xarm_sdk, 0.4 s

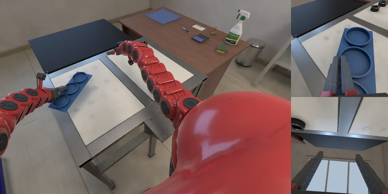R 891 -392 155, 87 0 -50, 0 100 0, 80. L 817 -30 115, 63 -52 -57, -62 -78 2, 5. Camera 146 -49 664, 50 -40 -77, -62 -78 0
right.set_servo_cartesian([890.9, -392.0, 155.4, 179.9, 59.9, 179.9])
right.set_gripper_position(850)
left.set_servo_cartesian([816.9, -29.7, 114.9, 178.0, -55.0, -36.9])
left.set_gripper_position(57)

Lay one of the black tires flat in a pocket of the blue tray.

right.set_servo_cartesian([890.7, -391.5, 155.8, 179.9, 60.0, 179.9])
left.set_servo_cartesian([783.6, 65.1, 172.2, 173.4, -62.2, -47.8])
left.set_gripper_position(0)
